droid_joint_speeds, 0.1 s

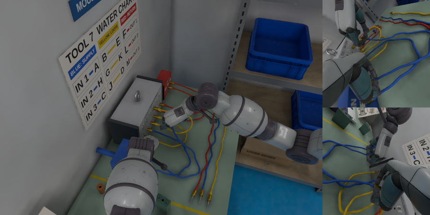R joints 25 17 -16 103 30 -71 -49, 699 -147 106, 40 -22 -89, 48 88 0, 1, tips 27 42 133, 29 71 136, 9 56 78. L joints 73 34 -93 87 64 -37 -17, 704 30 41, 23 14 -96, -31 95 7, 0, tips 24 -43 133, 27 -69 136, 8 -54 92. Torso joints 570. Base. Camera 308 429 961, 42 -54 -73, -80 -60 0

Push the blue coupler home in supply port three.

[0.00, 0.00, 0.00, 0.00, 0.00, 0.00, 0.00, 1.00, 0.000, 0.000, 0.000, 0.000, 0.000, 0.000, 0.000, 0.000, 0.000, 0.00, 0.00, 0.00, 0.00, 0.00, 0.00, 0.00, 1.00, 0.001, -0.019, -0.016, 0.001, 0.025, -0.012, 0.000, 0.000, 0.000, 0.000, 0.000, 0.000, 0.00]
